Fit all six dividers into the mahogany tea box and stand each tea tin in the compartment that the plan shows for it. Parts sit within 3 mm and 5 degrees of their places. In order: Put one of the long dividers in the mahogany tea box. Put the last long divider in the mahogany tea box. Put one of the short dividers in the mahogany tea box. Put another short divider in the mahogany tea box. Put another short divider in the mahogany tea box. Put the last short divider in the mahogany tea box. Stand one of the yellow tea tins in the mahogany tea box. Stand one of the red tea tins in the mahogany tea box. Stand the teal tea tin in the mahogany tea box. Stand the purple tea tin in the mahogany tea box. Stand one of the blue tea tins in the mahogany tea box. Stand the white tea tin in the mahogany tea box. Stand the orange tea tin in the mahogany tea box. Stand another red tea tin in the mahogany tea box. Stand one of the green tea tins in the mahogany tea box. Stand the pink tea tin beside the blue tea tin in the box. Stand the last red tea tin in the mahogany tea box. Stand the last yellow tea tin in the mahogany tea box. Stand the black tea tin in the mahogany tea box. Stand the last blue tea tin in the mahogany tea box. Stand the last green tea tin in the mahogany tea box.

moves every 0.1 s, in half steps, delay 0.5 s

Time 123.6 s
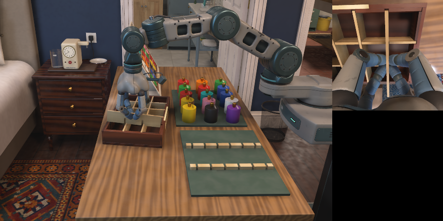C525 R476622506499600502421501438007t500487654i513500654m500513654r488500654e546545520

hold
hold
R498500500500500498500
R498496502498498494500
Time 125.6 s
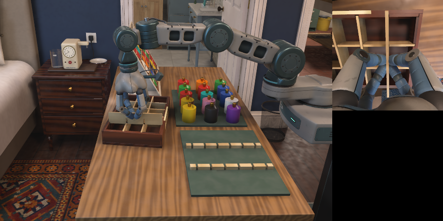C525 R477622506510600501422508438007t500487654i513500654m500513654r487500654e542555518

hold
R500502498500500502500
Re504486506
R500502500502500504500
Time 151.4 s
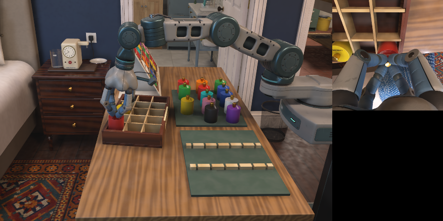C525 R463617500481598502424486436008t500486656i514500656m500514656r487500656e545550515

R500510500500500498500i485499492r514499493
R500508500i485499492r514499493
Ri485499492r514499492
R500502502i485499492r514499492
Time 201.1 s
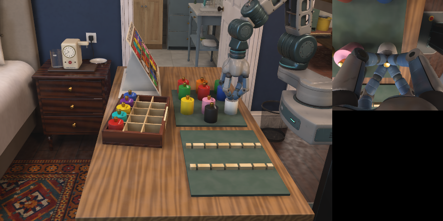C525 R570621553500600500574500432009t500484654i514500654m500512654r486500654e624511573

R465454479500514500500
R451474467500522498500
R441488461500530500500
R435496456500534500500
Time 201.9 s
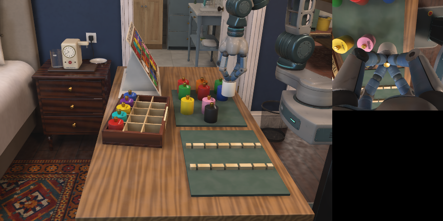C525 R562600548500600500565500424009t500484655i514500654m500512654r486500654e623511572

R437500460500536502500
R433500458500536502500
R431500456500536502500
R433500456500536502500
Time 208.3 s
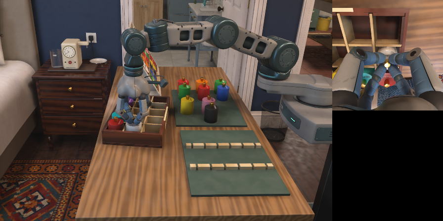C525 R477621498499600501423500436018t500479655i518500655m500517654r481500655e546553521

R500496500t500497501
R500492500i502500501
R502488500
R502482500r499500500
R504474504i501500500
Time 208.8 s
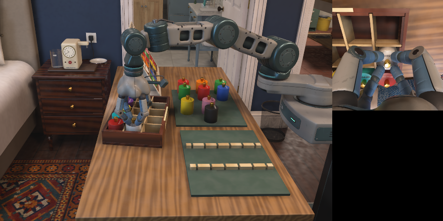C525 R477621498499600501423500436030t500475657i524500657m500524657r476500657e546553521

R508468514
R523470537
R537476559
R548482575500498500500
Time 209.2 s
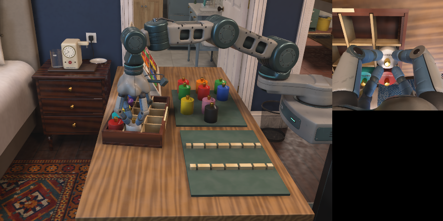C525 R477620498499600501423500436033t500474657i526500657m500526657r475500657e546551521

R552486579
R552492581500496498500
R552498583
R552500585500498498500
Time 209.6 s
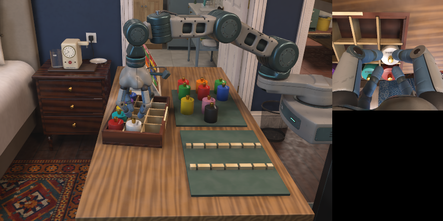C525 R481614503498600502423500436034t500474657i526500657m500526657r474500657e551544528

R554498585500496498500
R554498583
R552498583498498498500
R552500583498498498500
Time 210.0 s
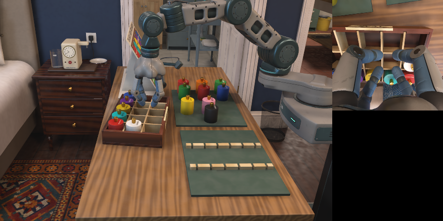C525 R493612523498600502425500434034t500474657i526500657m500526657r474500657e562533543

R552500583500496498500
R552500583e547486549
R550498583500498498500
R554498583500498498500
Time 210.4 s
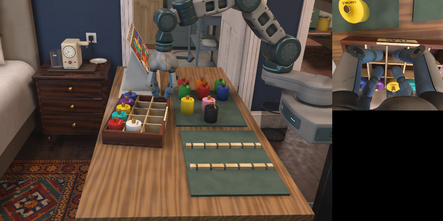C525 R503611538498600501426499433034t500474657i526500657m500526657r474500657e573526555

R554500581500496498500
R552500581
R552500583500498498500
R552500581500498498500
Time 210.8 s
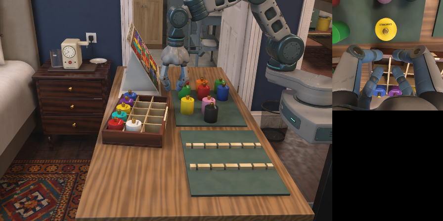C525 R514612556499600501427500431034t500474657i526500657m500526657r474500657e584522566

R552500581500496500500
R552500583
R552502581500498498500
R542506567500498498500
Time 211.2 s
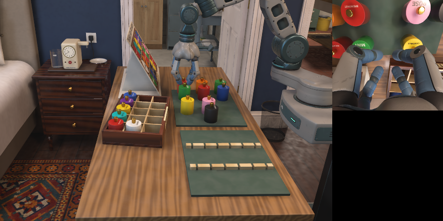C525 R526611574499600501429500430034t500474657i526500657m500526657r474500657e594518574

R531512551
R525516539
R521516534
R515514526
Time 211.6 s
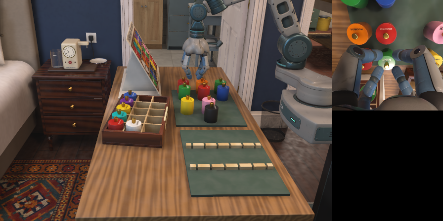C525 R537611591499600500431499428034t500474657i526500657m500526657r474500657e603517581

R512510518
R506506508500498500500
hold
R500500500
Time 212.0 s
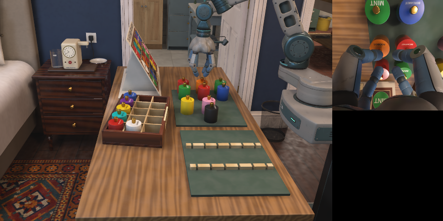C525 R544615603500600500431500427034t500474657i526500657m500526657r474500657e606517585

hold
hold
R500506502
R498512502
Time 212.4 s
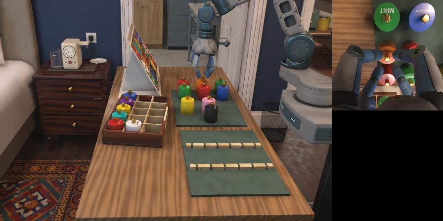C525 R546616605500600500432500427034t500474657i526500657m500526657r474500657e607517586

R500520502
R500524500e494512504
R500520500
R500514500
hold
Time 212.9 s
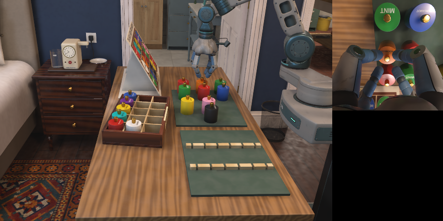C525 R546617605500600500432500427034t500474657i526500657m500526657r474500657e606517586

hold
R500500500
Rt500504500i495500500m500496500r504500500
hold
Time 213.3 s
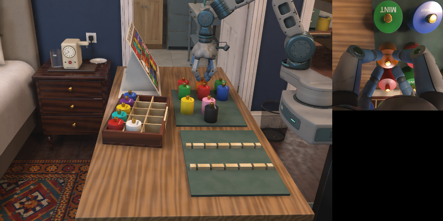C525 R546622605500600500432500427034t500474657i526500657m500526657r474500657e605519587

Rt500504500i495500500r504500500
Rt500504500i501500500m500496500r504500500
Rt500502499i496500498m500497499r504500499
Rt500503498i493500496m500494497r506500497
Rt500505498i489500496m500492497r508500497
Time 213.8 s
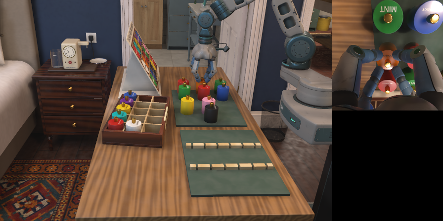C525 R546622605500600500432500427029t500476657i524500658m500524657r476500657e605519587

Rt500500501i500500501m500500501r499500501
Rt500501500i499500500m500499500r502500500
Rt500504498i494500497m500493497r508500496
Rt500507497i490500495m500490495r511500495
Rt500508496i488500494m500487494r513500493
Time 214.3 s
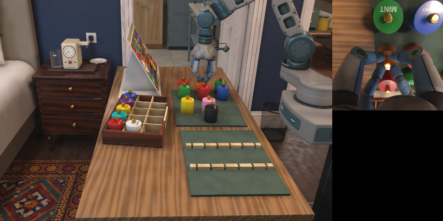C525 R546622605500600500432500427017t500481656i517500655m500517655r483500655e605519587

Ri489500494m500489494r512500493
hold
Rr512500494
Rt500505498
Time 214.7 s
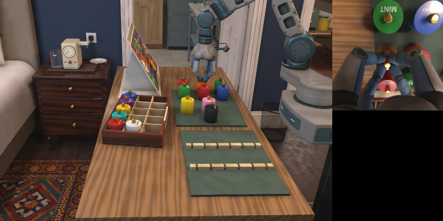C525 R546622605500600500432500427012t500484655i515500654m500515654r485500655e605519587

hold
hold
hold
hold
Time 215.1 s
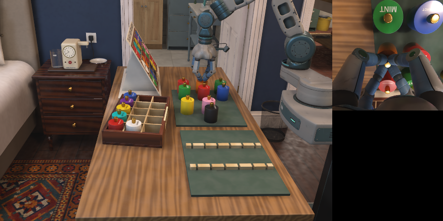C525 R546622605500600500432500427009t500486654i514500654m500513654r486500654e605519587

R500492500
R500482500
R500464498
R500446498
